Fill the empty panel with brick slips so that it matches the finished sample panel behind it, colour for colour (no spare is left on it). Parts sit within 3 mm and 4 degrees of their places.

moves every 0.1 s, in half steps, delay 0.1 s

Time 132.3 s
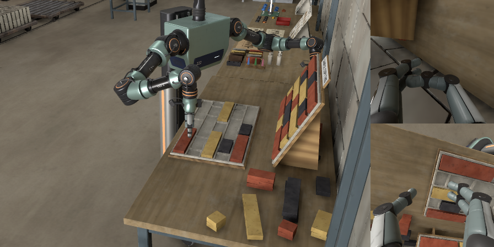C528 R509695594501600501498499600062t500460645i512539646m488539647e444667628 L680704728499582443501557582000t500472605i512471646m488471646e625672818

hold
hold
hold
R499500502 L502508492498506499500
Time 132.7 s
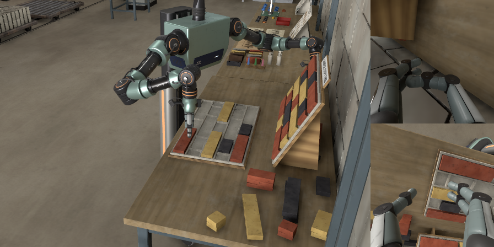C528 R509695594501600501498499600062t500460645i512539646m488539647e443667628 L680704728500582443501557582000t500472605i512471646m488471646e625672818

L506518483496510500500
L511530471493514500500
L516540463492516498500
L523552451492516498500
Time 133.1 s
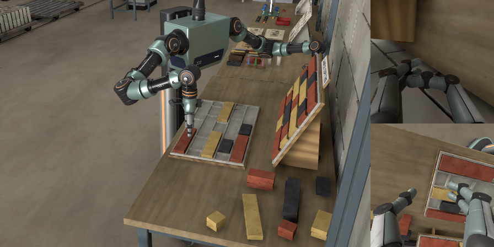C528 R509695594501600501498499600062t500460645i512539646m488539647e444667628 L682708723495580440508560579000t500472605i512471646m488471646e625678812

L526558443494516499500
L522554448494516499500
L518546455494516499500
L514534469494514499500
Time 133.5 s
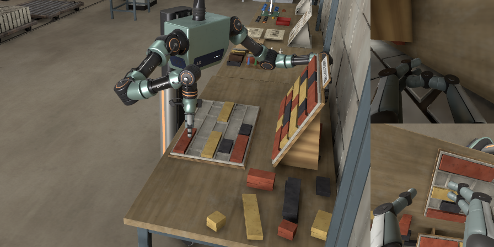C528 R509695594501600501498499600062t500460645i512539646m488539647e444667628 L687720712488577437517564575000t500472605i512471646m488471646e626688792

L511524478494512499500
L505512491497506498500
hold
hold
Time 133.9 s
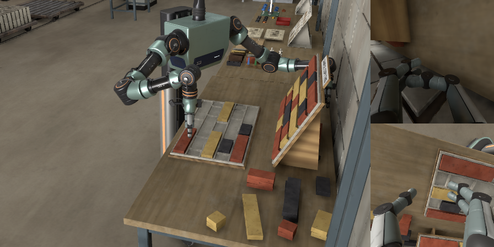C528 R509695594501600501498499600062t500460645i512539646m488539647e444667628 L689724708483574435523567571000t500472605i512471646m488471646e627689783

hold
hold
hold
L502498501
hold
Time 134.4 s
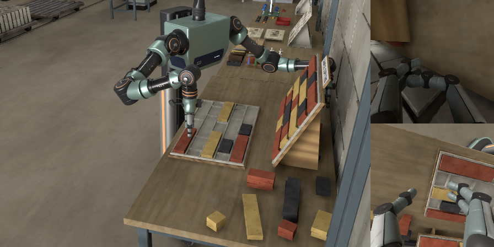C528 R509695594501600501498499600062t500460645i512539646m488539647e444667628 L689724708484575435523566571000t500472605i512471646m488471646e627689783

hold
hold
L495500492
L492502483
L487502471498502499500
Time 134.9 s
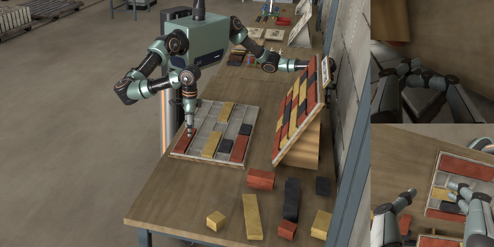C528 R509695594501600501498499600062t500460645i512539646m488539647e444667628 L689725706484575435523567571000t500472605i512471646m488471646e627689782

L486504461
L482506449499502497500
L479508443501504498500
L478508440
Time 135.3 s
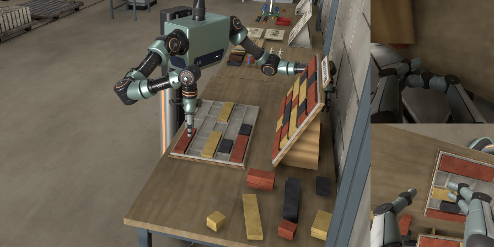C528 R509695594501600501498499600062t500460645i512539646m488539647e444667628 L686726697484574435525567570000t500472605i512471646m488471646e626690776

L478508437498502499500
L476506436498502499500
L475504438498504499500
L477504446
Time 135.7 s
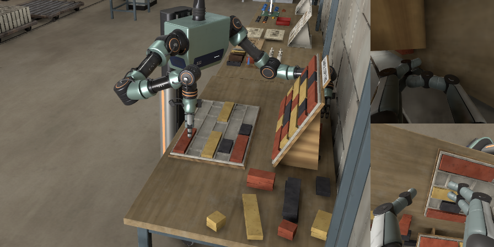C528 R509695594501600501498499600062t500460645i512539646m488539647e444667628 L681728684482574435527567569000t500472605i512471646m488471646e624692766

L483502455499502497500
L488500467501502498500
L490500478
L495498490498502499500
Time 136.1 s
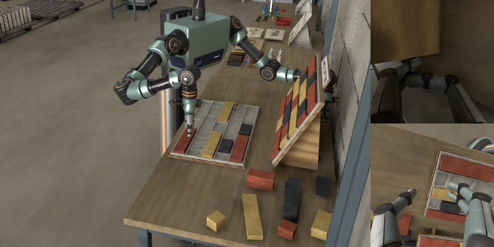C528 R509695594501600501498499600062t500460645i512539646m488539647e443667628 L678729675482575436529566569000t500472605i512471646m488471646e622691758

hold
hold
hold
L499498502
L498500496500502500500
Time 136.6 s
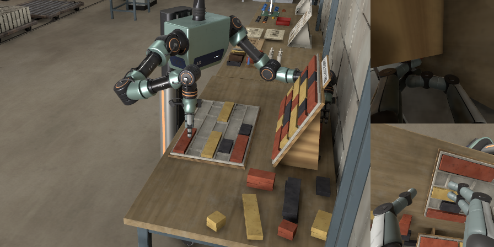C528 R509695594501600501498499600062t500460645i512539646m488539647e443667628 L678729674482574435529567568000t500472605i512471646m488471646e621691757

L495500492501506498500
L494500491501508498500
L495498490501506498500
L495498490498506499500
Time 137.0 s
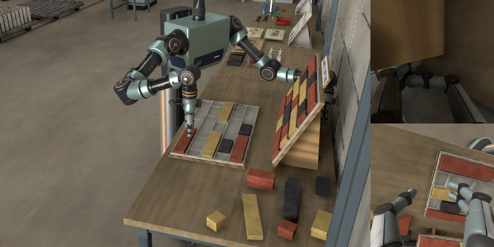C528 R509695594501600501498499600062t500460645i512539646m488539647e443667628 L677729672480575436532566568000t500472605i512471646m488471646e622690755

L495498490498506499500
L494500491
L495498490
L495500490i500498501
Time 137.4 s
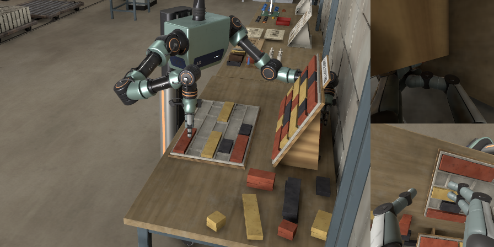C528 R509695594501600501498499600062t500460645i512539646m488539647e443667628 L676729669478574437535566566000t500472605i512472646m488471646e622689752

L495498490i500497501
L495498490i500495502
L495498490i500495502
L495498490i500495501
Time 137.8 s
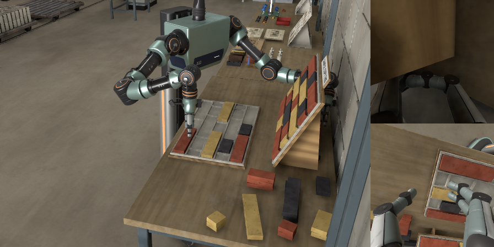C528 R509695594501600501498499600062t500460645i512539646m488539647e443667628 L675729667478574437535566566000t500472605i512471647m488471646e622688750

L495496490
L494496491i500498499
L494496491i500500498
L494498491i500502498
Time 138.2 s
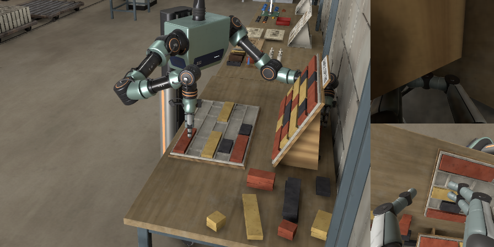C528 R509695594501600501498499600062t500460645i512539646m488539647e443667628 L674729665478574437535566566000t500472605i512469647m488471646e621688749

L495498490i500502498
L496498491i500501500
Li500500502
L497500501i500498503
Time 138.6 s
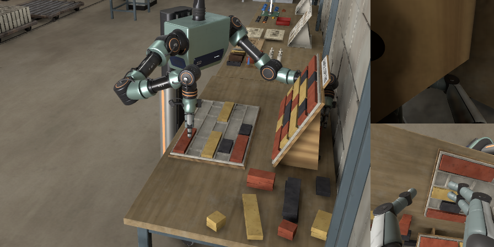C528 R509695594501600501498499600062t500460645i512539646m488539647e443667628 L673729662478574437535566566000t500472605i512473645m488471646e621687747

Li500498503
Li500495503
Li500493502
L500498504i500492501
